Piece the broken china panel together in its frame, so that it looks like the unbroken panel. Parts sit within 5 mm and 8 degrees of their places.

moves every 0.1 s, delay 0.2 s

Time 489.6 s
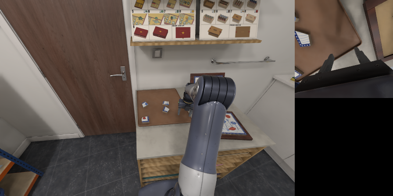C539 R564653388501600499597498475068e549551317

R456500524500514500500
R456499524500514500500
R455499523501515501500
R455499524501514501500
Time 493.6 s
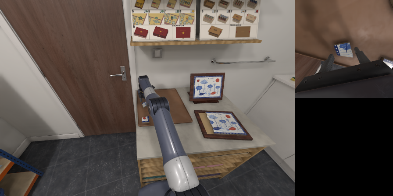C539 R494663426500600500568499426068e515595345

R501504499
R501504499
R501504499
R501504499
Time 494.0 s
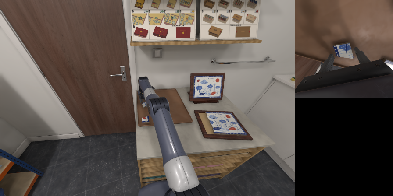C539 R494665426500600500568499426068e515595345

hold
R501500499
hold
hold
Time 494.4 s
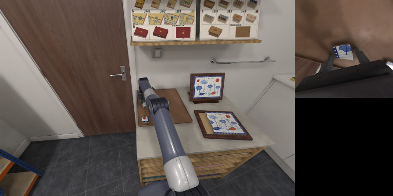C539 R494666426500600500568499426068e515595345

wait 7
R500499499
R500499498
R500499498
hold
R500499499
R500499499500500500473
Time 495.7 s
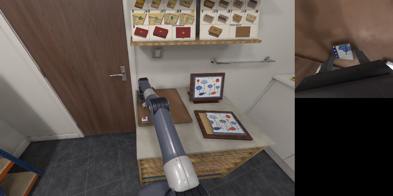C539 R494666426500600500568499426068e515595345

hold
R501499499
hold
hold
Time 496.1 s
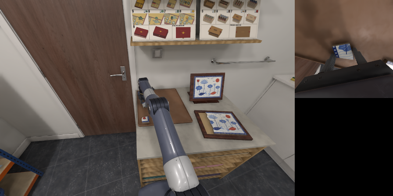C539 R494666426501600499568499426052e515595345

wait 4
R501498499
R501496499
R501493499
R501490499
